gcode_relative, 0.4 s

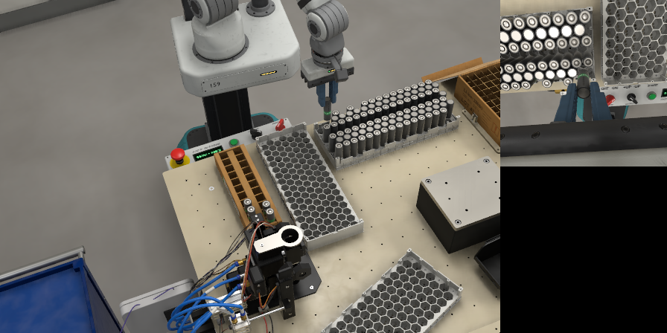R 470 197 140, 0 0 -100, 14 -99 0, 17. Camera 1484 -107 1144, -65 6 -76, 21 97 -9

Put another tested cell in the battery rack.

G91 G1 X0.9 Y-0.5 Z-13.2 A0.0 B0.0 C0.0 S0.0
